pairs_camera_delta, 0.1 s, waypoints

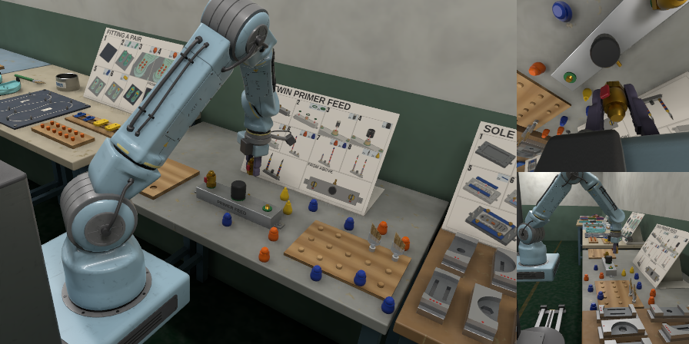R -8 -4 1159, -7 88 48, -50 -45 74, 28. Base. Camera 662, 7 -88 -47

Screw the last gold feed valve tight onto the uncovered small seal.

position x=+23 y=+17 z=-28 rotation rx=+0.6 ry=-7.4 rz=-4.0 grip=-10 | base forward=+0 left=+1 turn_left=+0.0
